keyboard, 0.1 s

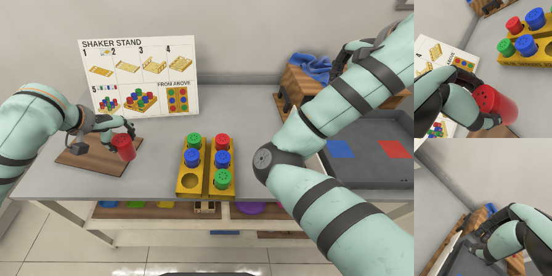R 291 235 374, 1 99 14, 5 -14 99, 12, tips 13 27 104, 17 52 106, 3 52 105. L -226 392 321, -1 100 0, -57 0 -82, 39, tips 13 -14 104, 18 -66 105, 3 -66 105. Base. Head 0 42. Camera 1369, 0 76 65, 100 0 0

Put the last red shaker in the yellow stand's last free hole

L> d24 f1 s8 e4 x15 thumb 0 1 1 middle 0 -1 1
